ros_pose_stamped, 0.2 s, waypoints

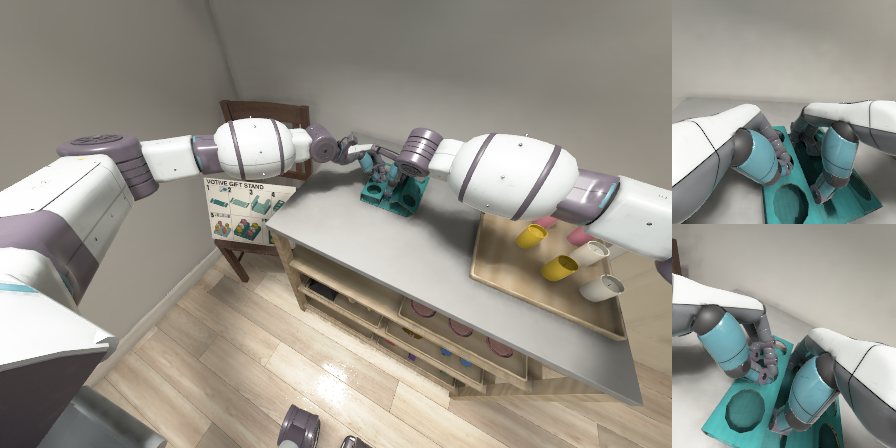R 800 65 862, 1 17 -99, 100 -10 0, 53, tips 22 8 153, 21 108 154, 8 55 93. L 805 104 875, -6 -67 -74, -99 10 -1, 0, tips 23 -50 153, 25 -66 154, 9 -54 91. Base. Head 22 52. Camera 207 28 1376, 57 23 -79, 38 -93 0
right_pose: {position: {x: 0.7998, y: 0.0646, z: 0.8624}, orientation: {x: -0.737, y: -0.670, z: -0.062, w: 0.060}}
right_gripper: {position: 0.0528}
right_thumb: {thumb_x: 0.0218, thumb_y: 0.0082, thumb_z: 0.1531}
right_index: {index_x: 0.0212, index_y: 0.1078, index_z: 0.1541}
right_middle: {middle_x: 0.0083, middle_y: 0.0549, middle_z: 0.0934}
left_pose: {position: {x: 0.8048, y: 0.1038, z: 0.8755}, orientation: {x: 0.625, y: -0.693, z: 0.244, w: 0.266}}
left_gripper: {position: 0.0000}
left_thumb: {thumb_x: 0.0227, thumb_y: -0.0498, thumb_z: 0.1526}
left_index: {index_x: 0.0250, index_y: -0.0660, index_z: 0.1539}
left_middle: {middle_x: 0.0089, middle_y: -0.0545, middle_z: 0.0910}
base: {forward: 0.0000, left: 0.0000, turn_left: 0.000}
head: {pan: 0.385, tilt: 0.909}

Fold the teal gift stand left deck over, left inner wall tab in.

right_pose: {position: {x: 0.8002, y: 0.0636, z: 0.8549}, orientation: {x: -0.738, y: -0.669, z: -0.062, w: 0.060}}
right_gripper: {position: 0.0520}
right_thumb: {thumb_x: 0.0236, thumb_y: 0.0084, thumb_z: 0.1533}
right_index: {index_x: 0.0225, index_y: 0.1080, index_z: 0.1548}
right_middle: {middle_x: 0.0092, middle_y: 0.0548, middle_z: 0.0924}
left_pose: {position: {x: 0.8036, y: 0.1009, z: 0.8695}, orientation: {x: 0.626, y: -0.693, z: 0.240, w: 0.267}}
left_thumb: {thumb_x: 0.0214, thumb_y: -0.0466, thumb_z: 0.1525}
left_index: {index_x: 0.0241, index_y: -0.0697, index_z: 0.1548}
left_middle: {middle_x: 0.0090, middle_y: -0.0545, middle_z: 0.0907}
head: {pan: 0.383, tilt: 0.907}
